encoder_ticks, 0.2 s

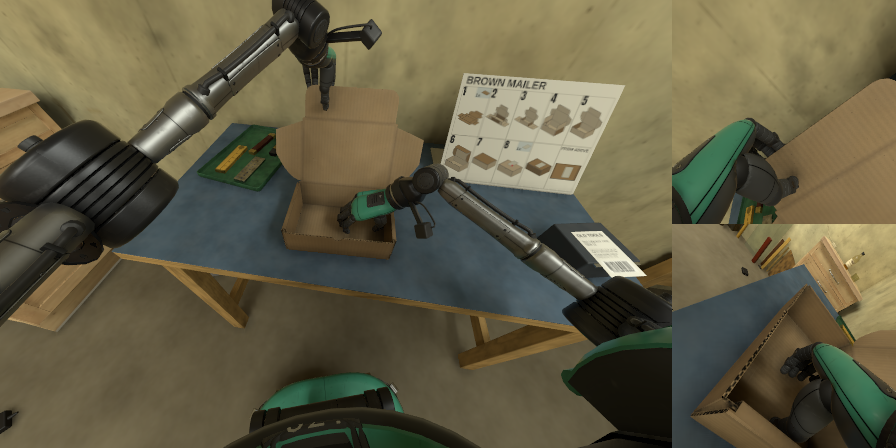R joints 35 46 -35 106 74 -66 -50, 482 -139 817, 18 0 -98, 18 98 4, 60, tips 8 10 123, 20 83 125, 4 86 125, -12 88 121, -27 88 109. L joints 90 -2 -59 53 37 -67 34, 704 -79 1054, 22 -5 -97, -94 26 -23, 15, tips 15 -28 125, 21 -60 126, 4 -55 125, -13 -53 122, -28 -64 109. Torso joints 232. Base. Head -9 43. Camera 136 -11 1278, 63 -11 -77, -15 -99 2
2443,2571,1649,3251,2895,1301,1480,60,8,10,123,20,83,125,4,86,125,-12,88,121,-27,88,109,3073,2028,1374,2647,2466,1291,2431,15,15,-28,125,21,-60,126,4,-55,125,-13,-53,122,-28,-64,109,232,0,0,2048,1950,2537

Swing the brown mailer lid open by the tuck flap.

2429,2562,1645,3218,2908,1315,1447,63,15,8,125,21,86,125,4,86,125,-12,88,121,-27,90,109,3077,2019,1375,2625,2468,1300,2424,11,15,-32,124,21,-60,126,3,-55,125,-13,-52,122,-28,-64,109,231,0,0,2048,1951,2537
